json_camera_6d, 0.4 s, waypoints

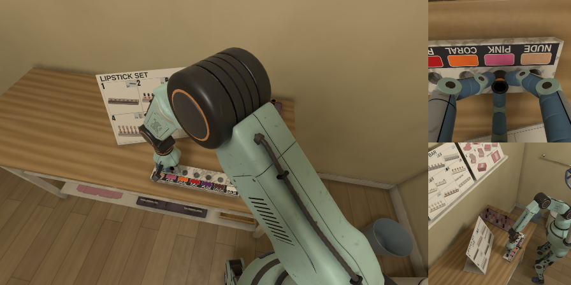R -162 101 770, 0 54 84, -73 -58 37, 15, tips 0 -15 146, 14 8 146, -14 7 146. Base. Head -3 56. Camera 746, 0 -56 -83
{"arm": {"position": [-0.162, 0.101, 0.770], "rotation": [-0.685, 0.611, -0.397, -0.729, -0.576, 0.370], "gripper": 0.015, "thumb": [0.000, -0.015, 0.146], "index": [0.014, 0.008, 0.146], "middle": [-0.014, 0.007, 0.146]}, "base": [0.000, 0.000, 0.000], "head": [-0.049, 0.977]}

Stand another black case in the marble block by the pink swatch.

{"arm": {"position": [-0.162, 0.105, 0.776], "rotation": [-0.685, 0.611, -0.397, -0.729, -0.576, 0.370], "gripper": 0.000, "thumb": [0.000, -0.003, 0.139], "index": [-0.002, -0.001, 0.137], "middle": [0.001, -0.002, 0.137]}, "base": [0.000, 0.000, 0.000], "head": [-0.050, 0.978]}
